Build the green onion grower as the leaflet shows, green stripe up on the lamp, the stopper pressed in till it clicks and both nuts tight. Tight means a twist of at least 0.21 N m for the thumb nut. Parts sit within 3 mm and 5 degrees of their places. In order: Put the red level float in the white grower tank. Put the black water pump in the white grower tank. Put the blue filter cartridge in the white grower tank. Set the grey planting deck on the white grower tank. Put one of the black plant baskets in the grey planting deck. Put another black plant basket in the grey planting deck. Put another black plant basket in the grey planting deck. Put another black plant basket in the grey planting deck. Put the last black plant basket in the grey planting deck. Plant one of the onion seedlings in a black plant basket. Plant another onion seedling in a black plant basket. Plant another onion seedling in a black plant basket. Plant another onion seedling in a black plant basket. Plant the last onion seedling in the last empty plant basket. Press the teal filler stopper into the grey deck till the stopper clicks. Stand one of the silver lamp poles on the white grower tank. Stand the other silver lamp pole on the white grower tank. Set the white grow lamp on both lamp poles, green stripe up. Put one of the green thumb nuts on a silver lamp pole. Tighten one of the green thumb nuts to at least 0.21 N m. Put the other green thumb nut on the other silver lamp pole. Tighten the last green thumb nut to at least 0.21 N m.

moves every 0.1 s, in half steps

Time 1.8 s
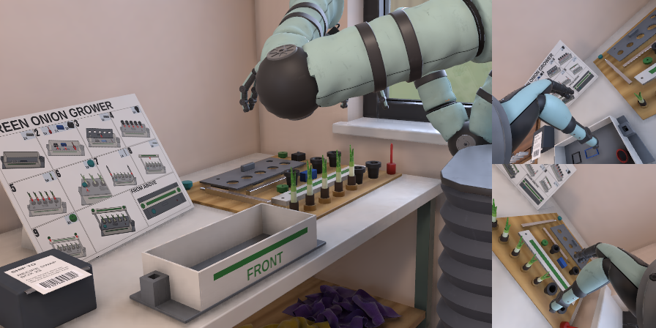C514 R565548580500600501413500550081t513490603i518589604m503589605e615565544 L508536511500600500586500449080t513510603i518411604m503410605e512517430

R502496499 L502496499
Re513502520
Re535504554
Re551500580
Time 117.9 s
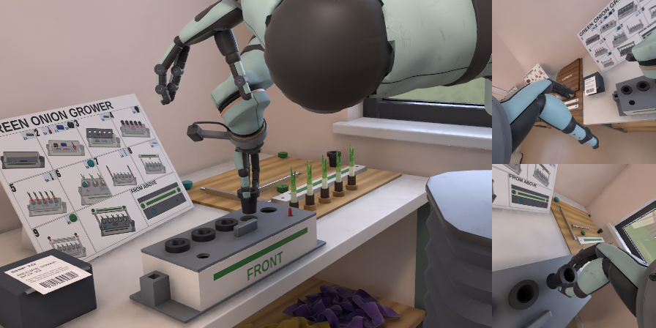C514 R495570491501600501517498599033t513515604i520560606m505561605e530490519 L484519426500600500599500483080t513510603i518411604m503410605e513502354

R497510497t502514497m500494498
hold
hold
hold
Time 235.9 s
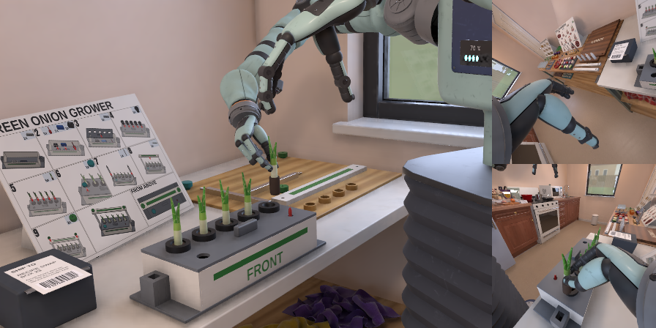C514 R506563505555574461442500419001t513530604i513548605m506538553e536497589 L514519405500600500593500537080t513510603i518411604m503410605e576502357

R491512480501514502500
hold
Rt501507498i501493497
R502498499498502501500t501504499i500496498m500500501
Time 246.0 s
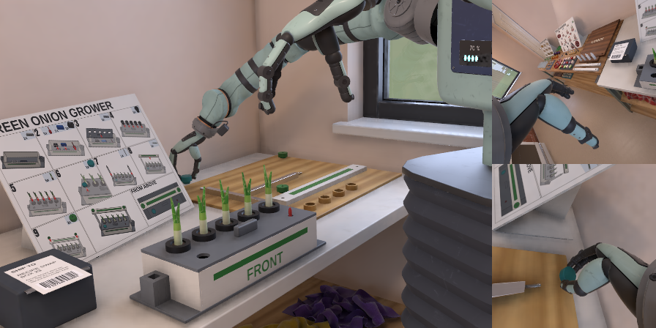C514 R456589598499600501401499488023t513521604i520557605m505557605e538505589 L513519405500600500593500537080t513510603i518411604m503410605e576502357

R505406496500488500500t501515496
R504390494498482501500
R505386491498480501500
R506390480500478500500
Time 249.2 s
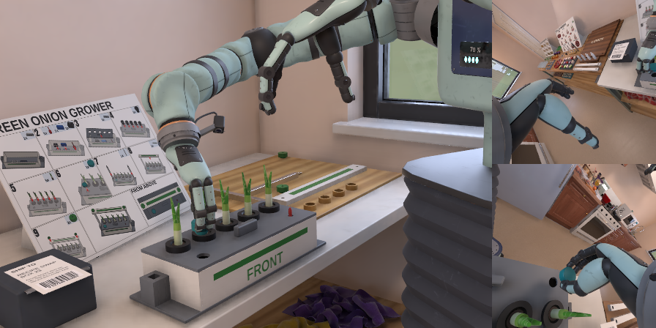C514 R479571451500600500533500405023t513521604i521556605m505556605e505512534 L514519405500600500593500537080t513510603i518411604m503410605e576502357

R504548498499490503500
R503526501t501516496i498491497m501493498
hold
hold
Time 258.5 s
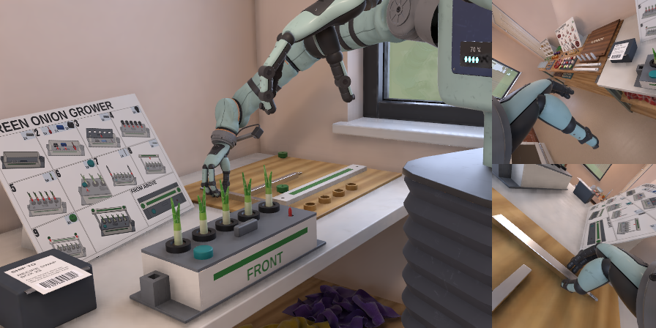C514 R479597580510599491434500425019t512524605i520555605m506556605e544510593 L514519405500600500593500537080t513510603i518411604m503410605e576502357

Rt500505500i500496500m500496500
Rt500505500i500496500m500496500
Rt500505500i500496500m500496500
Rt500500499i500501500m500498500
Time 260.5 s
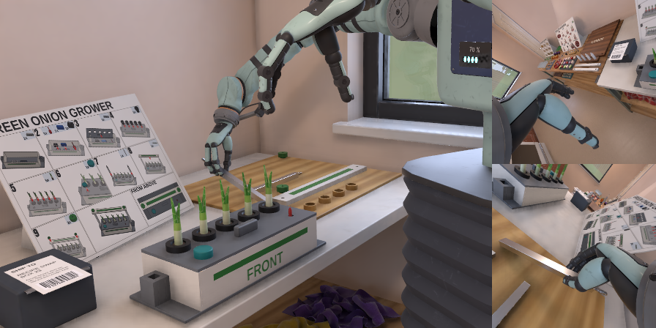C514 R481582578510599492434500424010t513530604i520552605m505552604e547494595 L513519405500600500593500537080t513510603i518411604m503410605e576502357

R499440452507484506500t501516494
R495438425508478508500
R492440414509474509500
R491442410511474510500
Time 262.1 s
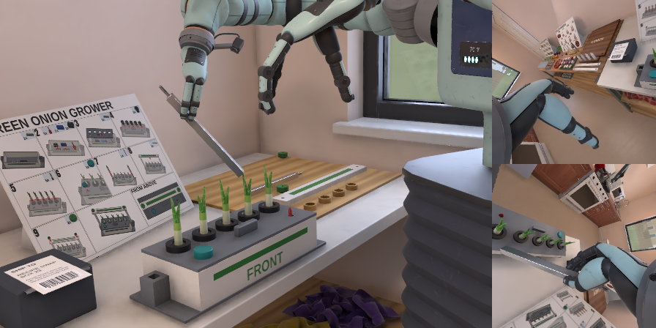C514 R471535502470595509504511401009t512530604i520551605m505551604e524492579 L513519405500600500593500537080t513510603i518411604m503410605e576502357

R492448407500472515500
R492448407501472517500
R492446407501474517500
R492446407500474515500
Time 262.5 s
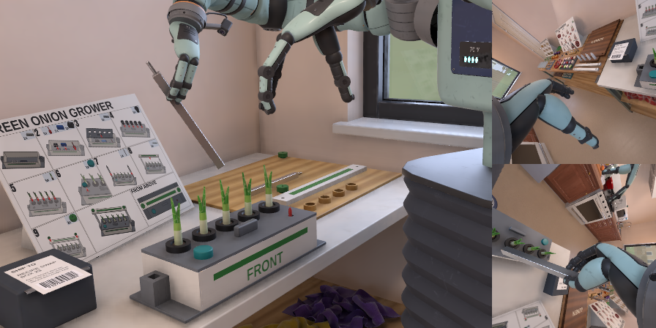C514 R467524482458591503523514404009t512530604i520551605m505551604e513492564 L514519405500600500593500537080t513510603i518411604m503410605e576502357

R493448409498474516500
R493448409498474516500
R494448408498472516500
R494450408497472517500
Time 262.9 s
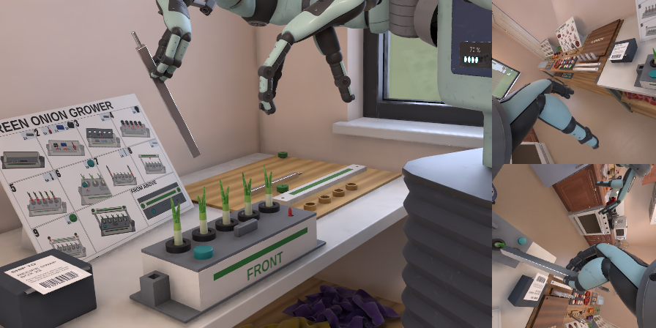C514 R465513461448585493541517410009t512530604i520551605m505552604e506488547 L514519405500600500593500537080t513510603i518411604m503410605e576502357

R493462411495470518500
R491478416493468518500
R490506428493470518500
R492534442493470518500
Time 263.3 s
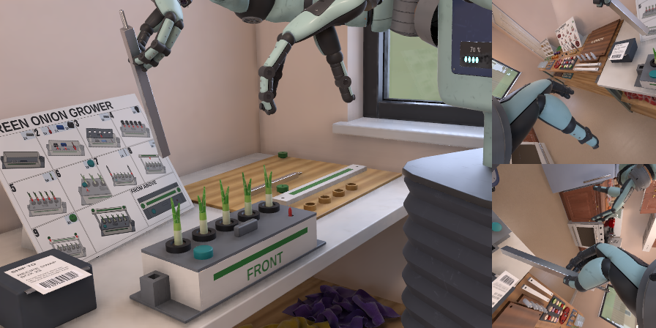C514 R462509442441578477558521422009t512530604i520551605m505552604e503487531 L514519405500600500593500537080t513510603i518411604m503410605e576502357

R494568468491474515500
R496592491492478512500
R500602500494480511500
R503602503493484510500
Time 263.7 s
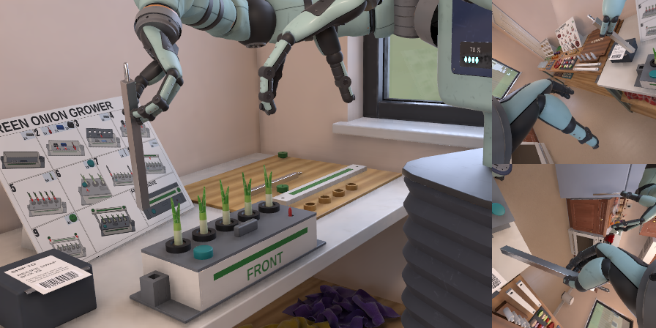C514 R460528436440570462570524433009t512530604i520551605m505552604e503500529 L514519405500600500593500537080t513510603i518411604m503410605e576502357

R503590503494486507500
R503576503496488506500
R504558500498492505500
R502538499497494503500
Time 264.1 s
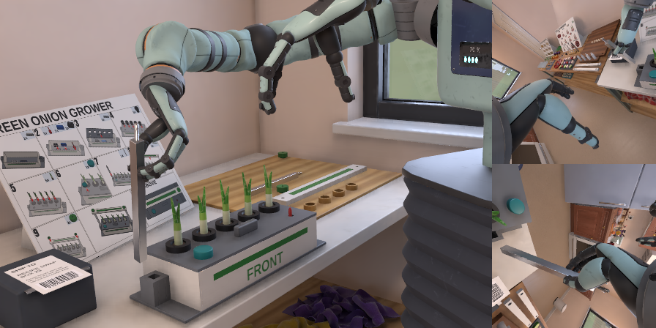C514 R461546436440566455575525438009t512530604i520551605m505552604e505511531 L514519405500600500593500537080t513510603i518411604m503410605e576502357

R503518501
hold
Rt502515495i498491497
hold
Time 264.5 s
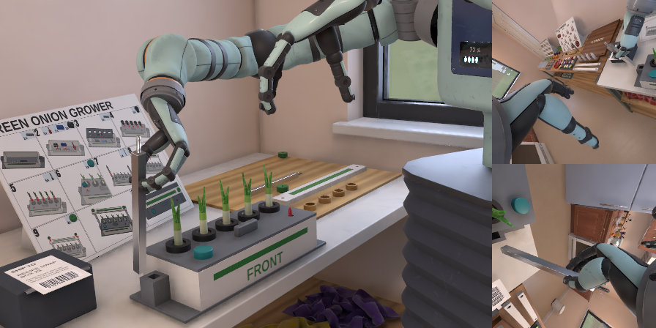C514 R461548436441565453575525439009t512530604i520551605m505552604e505513531 L514519405500600500593500537080t513510603i518411604m503410605e576502357

hold
hold
hold
hold
hold
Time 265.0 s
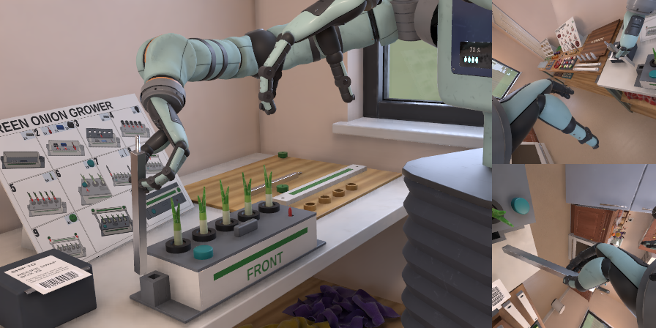C514 R461548436441565453575525439009t512530604i519551605m505551604e505513531 L514519405500600500593500537080t513510603i518411604m503410605e576502357

R502500505505502498500
R500504511510504493500
R500506511514506492500
R503508507514506492500
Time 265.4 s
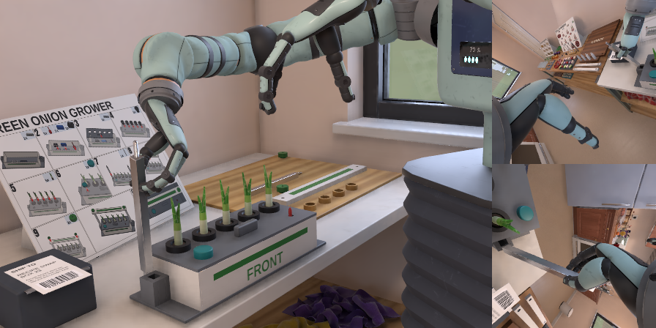C514 R460550438442572461575526439009t512530604i519551605m505551604e505511529 L514519405500600500593500537080t513510603i518411604m503410605e576502357

R502504505510504493500
R504502505507502495500
hold
hold
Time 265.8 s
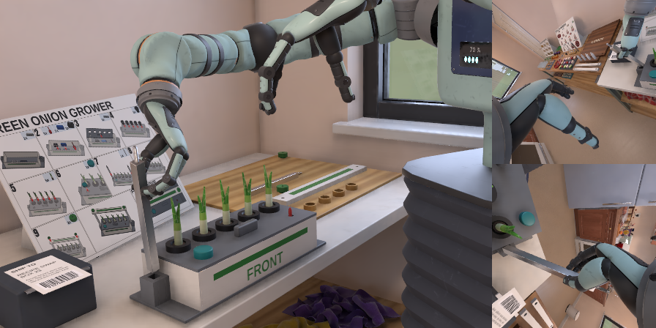C514 R461551439444575464574526439009t512530604i519551605m505551604e504510528 L514519405500600500593500537080t513510603i518411604m503410605e576502357

hold
R502498504501502502500
hold
R503500503
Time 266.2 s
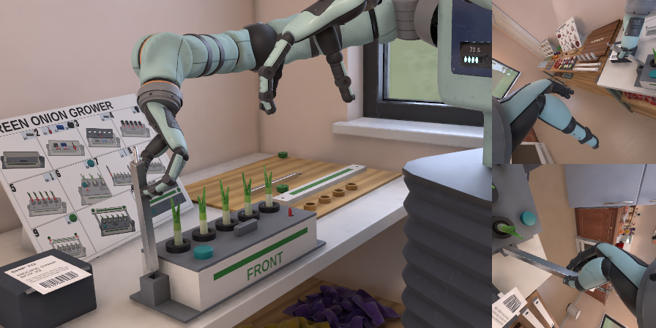C514 R461552439444575465574527438009t512530604i519551605m505551604e504510528 L514519405500600500593500537080t513510603i518411604m503410605e576502357

R505502502
R504504498
R502504495
R504502494
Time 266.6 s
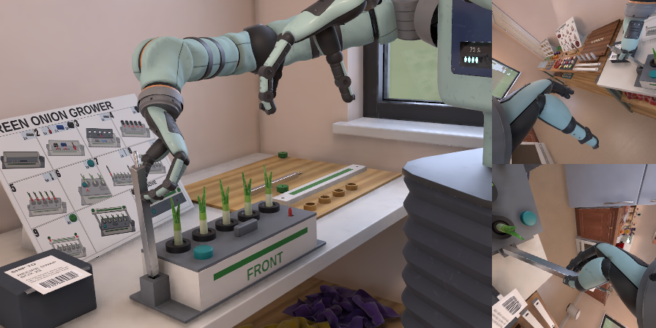C514 R461553439444575465574527438009t512530604i519551605m505551604e505511528 L514519405500600500593500537080t513510603i518411604m503410605e576502357

R504502494
R503502492
R503500492
R502498505491500500500
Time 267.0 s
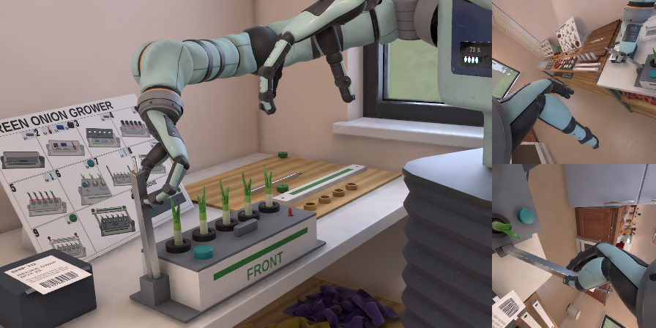C514 R461554437444575464574526438009t512530604i519551605m505551604e505511526 L514519405500600500593500537080t513510603i518411604m503410605e576502357

R502496519482500499500
R500496530478500499500
R499498538475500498500
R500502539475500498500
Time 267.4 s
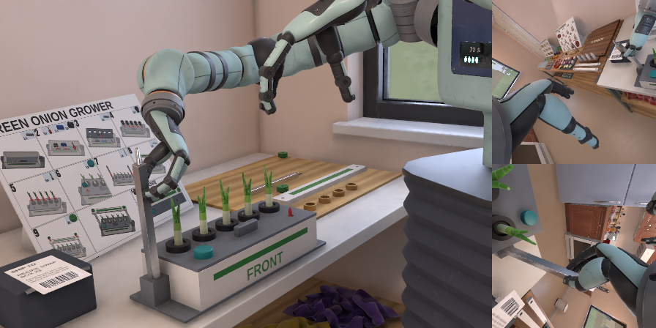C514 R460554443444568452574514434009t512530604i519551605m505551604e507517535 L514519405500600500593500537080t513510603i518411604m503410605e576502357

R500506539476500500500
R499508538478500499500
R499506533479500498500
R500506524487500499500
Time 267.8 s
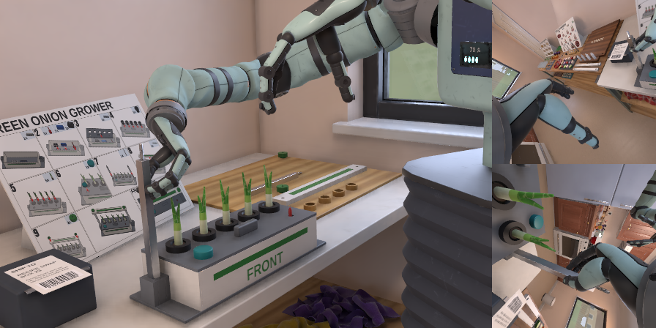C514 R460556451445560442574503433009t512530604i519551605m505551604e511525545 L514519405500600500593500537080t513510603i518411604m503410605e576502357

R502504514494500501500
hold
hold
hold
hold
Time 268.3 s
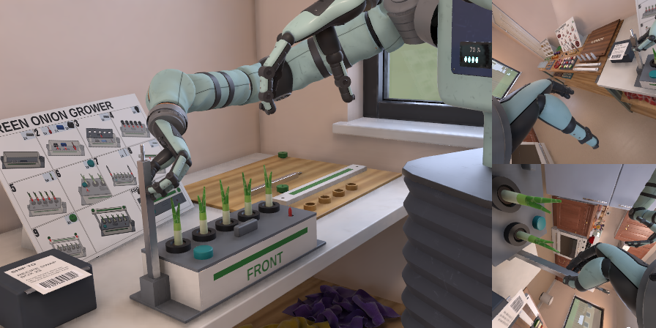C514 R460556452445559441574502433009t512529604i519551605m505551604e513527546 L514519405500600500593500537080t513510603i518411604m503410605e576502357

R502510499
R502522499498500501500
R502522499
R502516499t500512496i500493497m500496499
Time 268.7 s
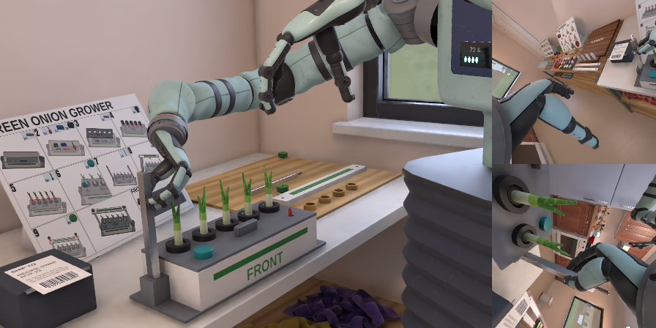C514 R460561451445558440574501433009t512529604i519551605m505551604e514529545 L514519405500600500593500537080t513510603i518411604m503410605e576502357

R502508499t500504499i500498499m500499500
Rt500499500i500501500m500501500
Rt500499500i499501500m500501500
Rt500498500i499502501m500502500
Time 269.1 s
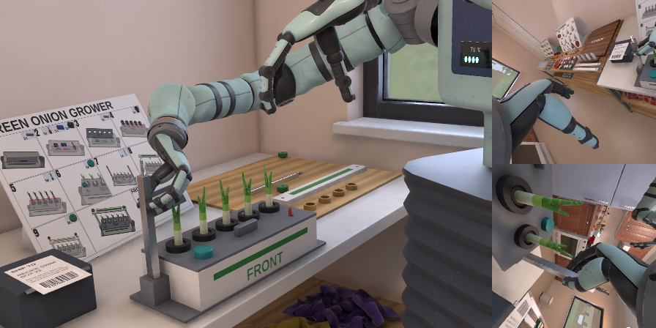C514 R460562451445558441574501433013t512527605i519553605m506553605e514530545 L514519405500600500593500537080t513510603i518411604m503410605e576502357

Rt501498500i500503500m500502500
Rt501493500i500506500m500506500
Rt501491500i501507500m500507500
hold
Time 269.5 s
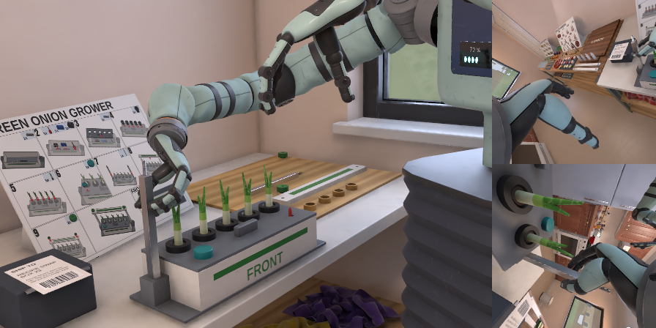C514 R460562451445559441574501433026t513521605i519559605m506559605e514530545 L514519405500600500593500537080t513510603i518411604m503410605e576502357

Rt500496500
hold
Rm500500501
R505496502
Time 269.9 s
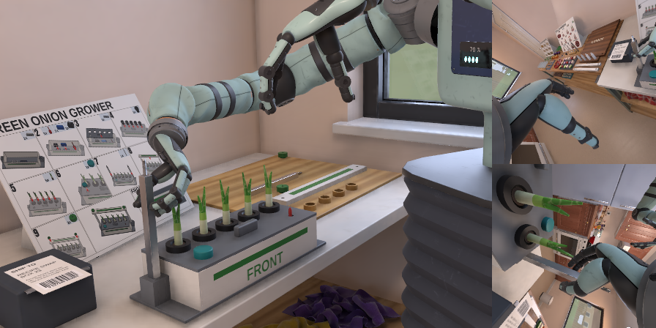C514 R460562451445558441574501433030t513518605i520561605m506561605e514530545 L514519405500600500593500537080t513510603i518411604m503410605e576502357

R515486515
R527472532t500502500i500498500m500498500
R531450541503498497500t500506499i500497499m500498499
R530434548506498493500t500502500i500498500m500498500
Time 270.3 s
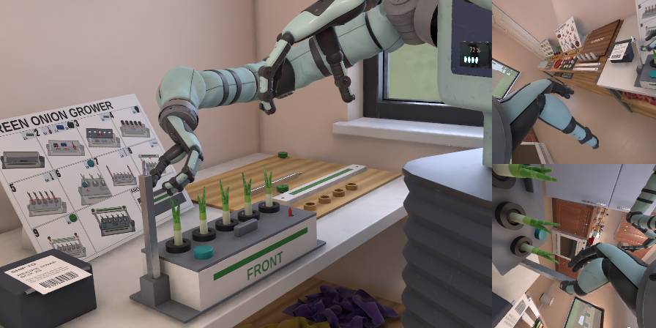C514 R465554458446560441574501433025t513521604i520558605m506559605e515526553 L514519405500600500593500537080t513510603i518411604m503410605e576502357

R534450566509498491500
R535474585510498489500
R535496594510498489500
R535510594510498489500
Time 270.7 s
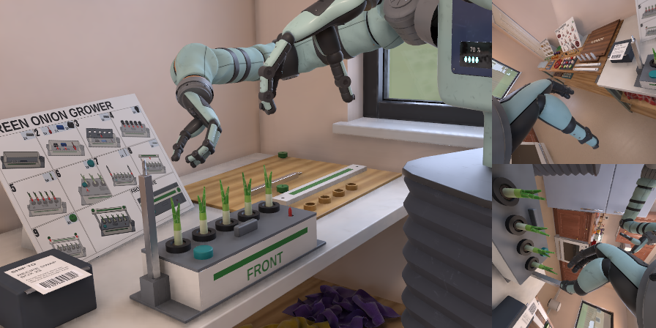C514 R472550477451568446575501433025t513520605i520558605m506558606e520518568 L514519405500600500593500537080t513510603i518411604m503410605e576502357

R536516596510500489500
R536520596510500489500
R536520596511498491500
R535520594511498491500
